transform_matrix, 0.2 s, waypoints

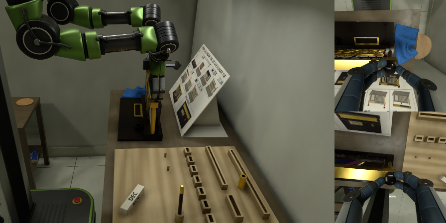R 500 -94 987, -1 -1 -100, 17 -99 1, 19, tips 0 -20 144, 12 16 146, -12 15 146. L 509 226 988, -1 0 -100, 11 99 -1, 19, tips 0 20 144, 12 -15 146, -12 -16 146. Base. Camera 386 -996 1423, 16 86 -48, 99 -14 7
right matrix: 0.986 0.166 -0.008 0.500 0.166 -0.986 -0.008 -0.094 -0.009 0.006 -1.000 0.987; gripper: 0.019; thumb: 0.000 -0.020 0.144; index: 0.012 0.016 0.146; middle: -0.012 0.015 0.146
left matrix: -0.994 0.107 -0.006 0.509 0.107 0.994 -0.005 0.226 0.006 -0.005 -1.000 0.988; gripper: 0.019; thumb: 0.000 0.020 0.144; index: 0.012 -0.015 0.146; middle: -0.012 -0.016 0.146
base: 0.000 0.000 0.000

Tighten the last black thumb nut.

right matrix: 0.918 -0.397 -0.011 0.500 -0.397 -0.918 -0.003 -0.094 -0.009 0.007 -1.000 0.987; gripper: 0.004; thumb: 0.000 -0.006 0.139; index: 0.012 0.005 0.142; middle: -0.012 0.005 0.142
left matrix: -0.776 0.631 -0.009 0.509 0.631 0.776 -0.001 0.227 0.006 -0.006 -1.000 0.988; gripper: 0.004; thumb: 0.000 0.005 0.138; index: 0.012 -0.006 0.142; middle: -0.012 -0.004 0.141
